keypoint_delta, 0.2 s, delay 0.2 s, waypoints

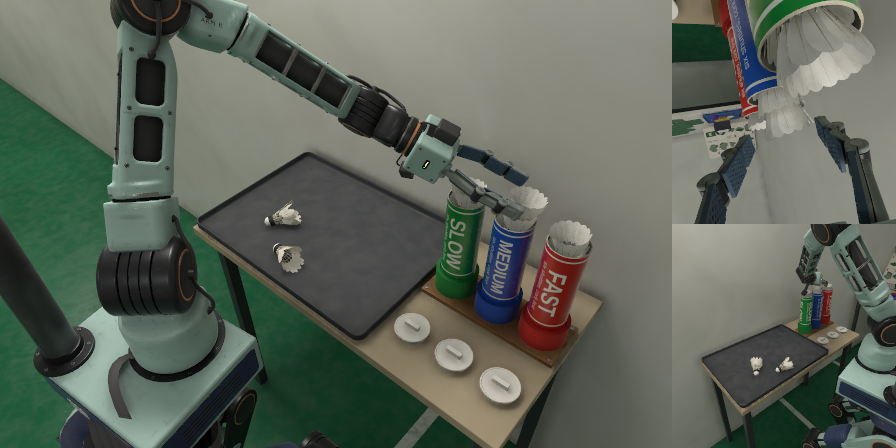R 259 544 680, 86 42 -30, 33 0 94, 80. Camera 845, -4 66 75, 100 6 0

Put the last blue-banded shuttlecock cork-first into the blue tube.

R513454496477538506480536505
